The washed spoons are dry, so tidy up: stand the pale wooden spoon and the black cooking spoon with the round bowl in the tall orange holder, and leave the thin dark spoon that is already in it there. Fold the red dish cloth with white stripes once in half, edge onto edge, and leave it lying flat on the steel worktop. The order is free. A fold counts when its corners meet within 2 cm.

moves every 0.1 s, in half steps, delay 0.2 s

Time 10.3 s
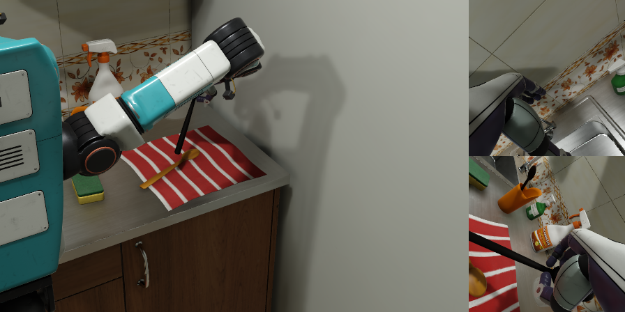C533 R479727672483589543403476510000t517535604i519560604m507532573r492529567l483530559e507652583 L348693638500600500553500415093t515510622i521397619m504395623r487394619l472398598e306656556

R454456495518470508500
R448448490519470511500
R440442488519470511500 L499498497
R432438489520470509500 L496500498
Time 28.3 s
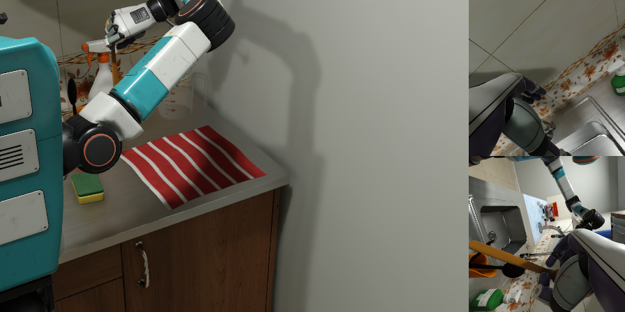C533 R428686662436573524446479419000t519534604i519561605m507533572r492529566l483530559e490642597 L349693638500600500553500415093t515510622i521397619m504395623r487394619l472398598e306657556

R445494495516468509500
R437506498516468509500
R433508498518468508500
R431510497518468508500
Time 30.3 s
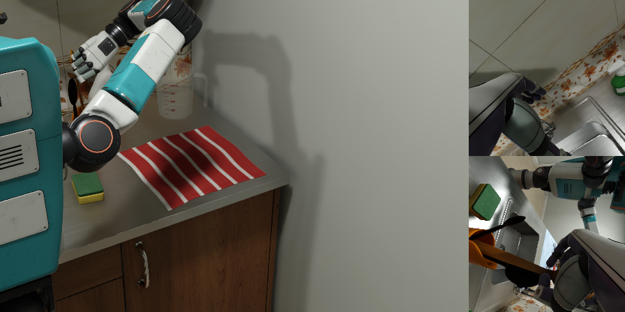C533 R407712660424565507489497401000t517533605i519560603m507533572r492529566l483530559e473651614 L348693639500600500553500415093t515510622i521397619m504395623r487394619l472398598e306657556

R504550495
R503546497
R503540497
R502530496t501503497i501496498
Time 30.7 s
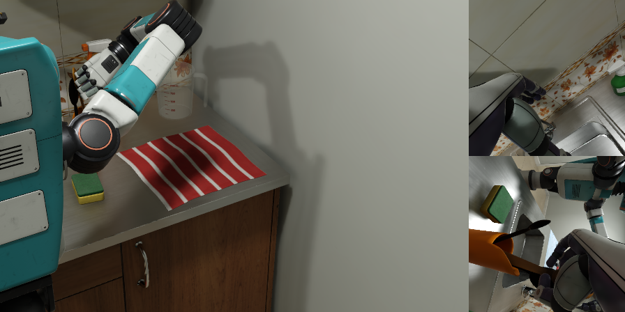C533 R409724659424565506489497401000t517533605i519560603m507533572r492529566l483530559e473656616 L348693639500600500553500415093t515510622i521397619m504395623r487394619l472398598e306657556

R502520496
R501510498
hold
hold
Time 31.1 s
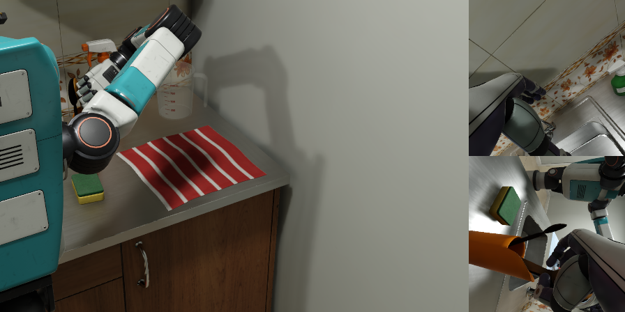C533 R409728659424565507489497401000t518533605i519560603m507533572r492529566l483530559e473658617 L348693638500600500553500415093t515510622i521397619m504395623r487394619l472398598e306657556

hold
Rt499501499i500498499r500500499l501500500
Rt499500500i500499500r500499500l501500500
Rt500499500i500501500r499500500l500500501
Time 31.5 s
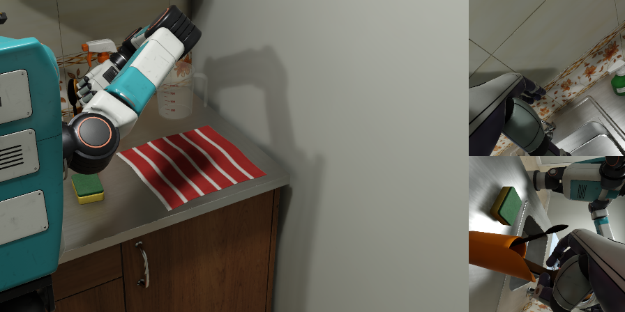C533 R409728659424565507489497401000t518533605i519560604m507533572r492529566l483530559e473658617 L348693638500600500553500415093t515510622i521397619m504395623r487394619l472398598e306657556

Rr500501500l500500501
Rt501498500i500502500r500501500
Rt500496500i499505501m500501506r500500503l500501504
Rt500493500i499508501m500502510r500501507l500501505
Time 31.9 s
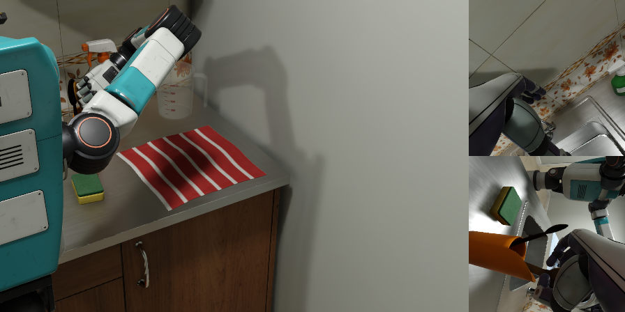C533 R409728659424565507489497401000t518532605i519562604m507533572r492529567l482530559e473658617 L348693638500600500553500415093t515510622i521397619m504395623r487394619l472398598e306657556

Rt499492500i498508501m500502510
Rt499495500i499506501m499502508r499502506l500500506
Rt499498499m499502505r499501505l500501506
Rl500501506
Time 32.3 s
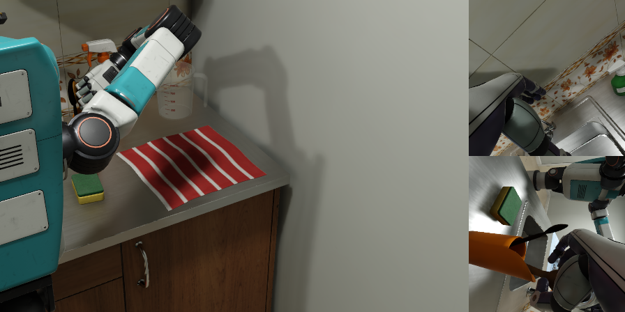C533 R409728659424565507489497401014t517524605i517571605m506535584r491531575l482531566e473658617 L348693638500600500553500415093t515510622i521397619m504395623r487394619l472398598e306657556

Rl500501502
R508496501l500501502
R521492503m500500501
R534488507
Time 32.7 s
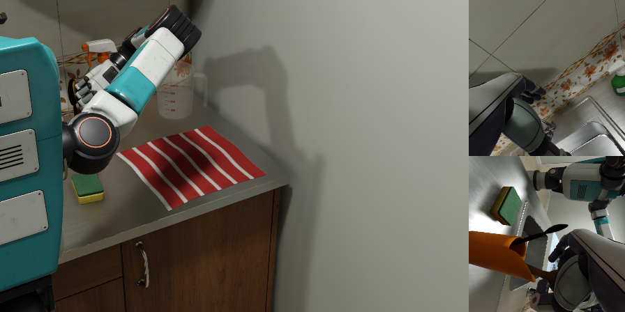C533 R410728659424565507489497401015t517524604i517572605m506536586r491531578l482532570e473658617 L348693639500600500553500415093t515510622i521397619m504395623r487394619l472398598e306657556

R541484512
R546480514
R552476517499502502500
R559484511496506505500t500497501i499503500e519508493
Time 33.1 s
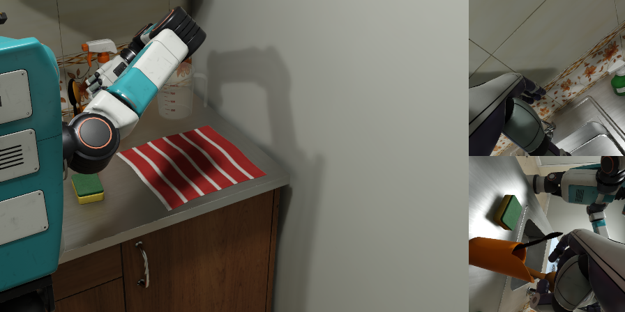C533 R419724662424565507488497401015t517524604i517572605m506536587r491531578l482532570e476659615 L348693639500600500553500415093t515510622i521397619m504395623r487394619l472398598e306657556

R559498500490510508500t499494503i499507500
R558514489485516513500t500497501i500503500
R558526478483520519500t499496501i499504499
R558532473481524522500i500502500
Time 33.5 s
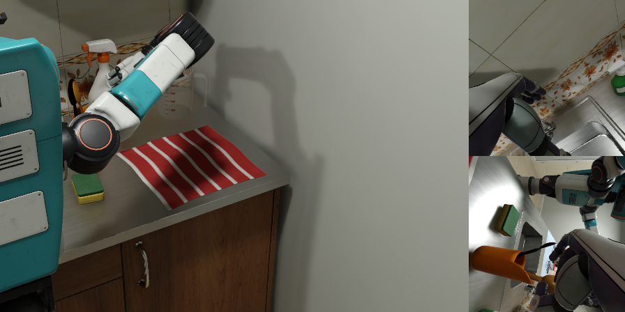C533 R430724662421560509481489402022t516519606i517577605m506536587r491531578l482532570e483662612 L348693639500600500553500415093t515510622i521397619m504395623r487394619l472398598e306657556

R556534473479524521500t499494503i499505504
R554534472480524520500t500497501i500502502
R552530473481524518500t499495504i499504505
R546524475482524516500t499493508i499506508e548546456
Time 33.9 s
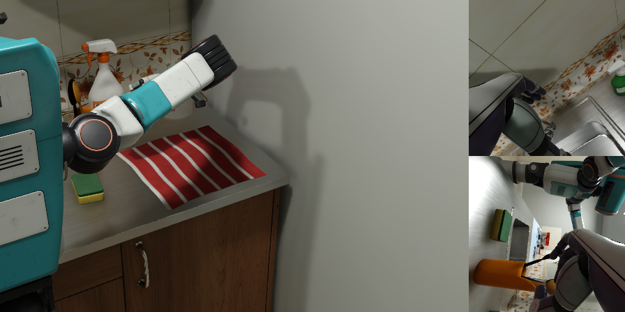C533 R444732656414548517465469411028t516515608i516581608m506536587r491531578l482532570e496673605 L348693639500600500553500415093t515510622i521397619m504395623r487394619l472398598e306657556

R534518478485522513500t499491512i499509513e537526462 Le501496498
R526516481486522511500t500490511i500510510e519498478 Le501496498
R527516479486524511500t500490506i501510504e505478489
R532516477484528510500t501489502i501509499
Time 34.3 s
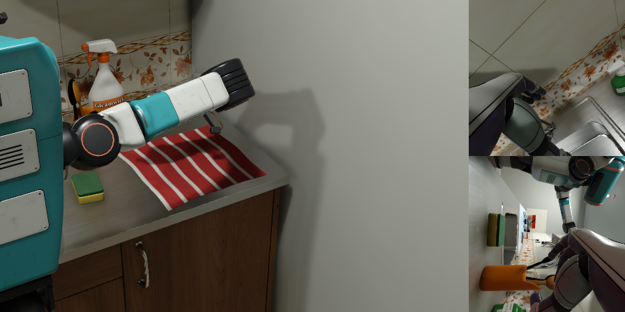C533 R451735652413542525456456421043t515505620i515591621m506536587r491531578l482532570e504679597 L348693638500600500553500415093t515510622i521397619m504395623r487394619l472398598e306656556

R536516474482530511500t500490500i500507498
R534516474482530511500
R530516476483530508500
R528514477482530505500t500499500
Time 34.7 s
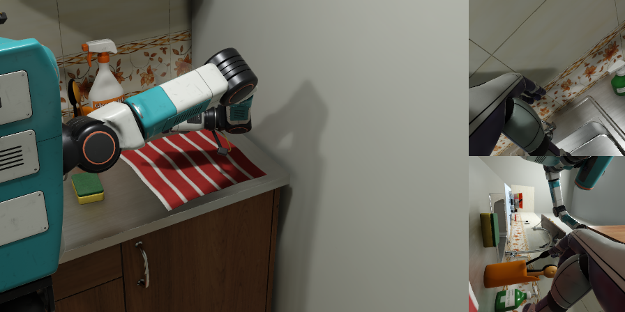C533 R458739648417539539445443439060t515493622i515600620m506536587r491531578l482532570e504672596 L348693639500600500553500415093t515510622i521397619m504395623r487394619l472398598e306656556

R525512478480530504500
R525510478479532502500
R524510480479532502500
R522508479480530500500
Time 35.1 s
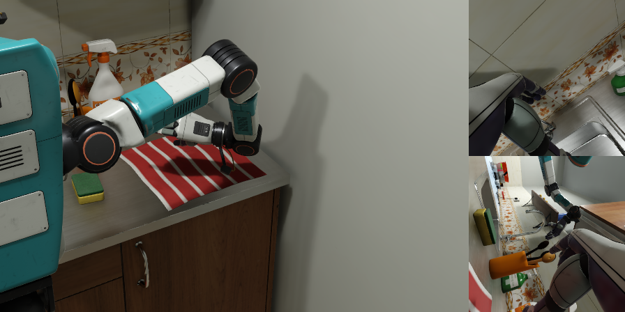C533 R465742644427543552435434463061t515492622i515601619m506536587r491531578l482532570e503666595 L348693639500600500553500415093t515510622i521397619m504395623r487394619l472398598e306656556

R522510479479530497500
R523508482477528496500
R523508482478528495500
R523510482476528494500e483472508
